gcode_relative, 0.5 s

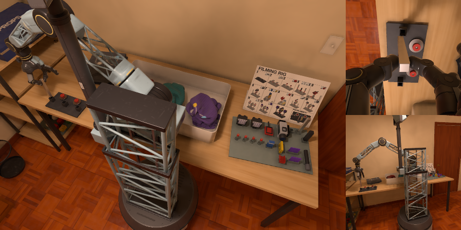R 151 810 205, 1 0 -100, 100 -2 1, 10, tips 0 -18 174, 30 94 176, 0 15 177, -30 95 176. Base. Camera -507 -310 1181, 57 22 -79, 36 -93 0

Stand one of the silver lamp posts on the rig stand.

G91 G1 X-1.6 Y9.6 Z-12.7 A-0.1 B-2.4 C-0.2 S0.0
